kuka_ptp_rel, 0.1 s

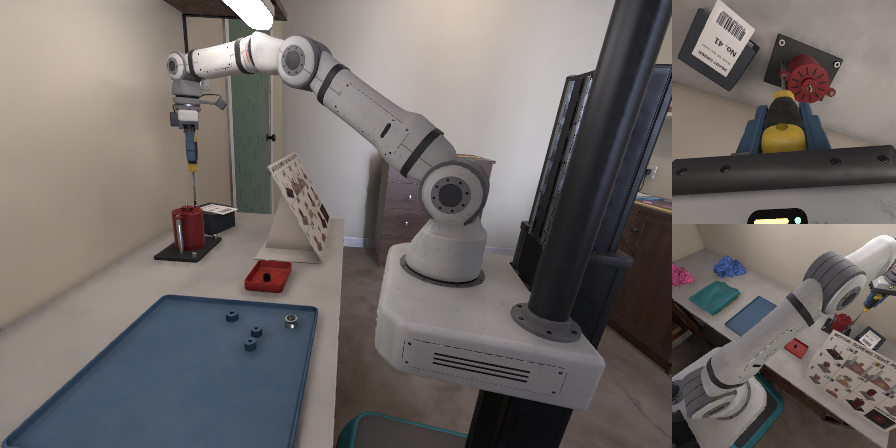R joints 14 52 44 1 83 130, 749 -175 1047, 1 1 -100, -58 81 0, 31. Torso joints 484. Base. Camera 156 613 1164, 19 -93 -31, -97 -22 6

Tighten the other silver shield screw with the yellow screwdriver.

PTP_REL {A1 -0.05, A2 0.13, A3 -0.30, A4 -0.06, A5 0.23, A6 -0.69}
GRIP(21.8)
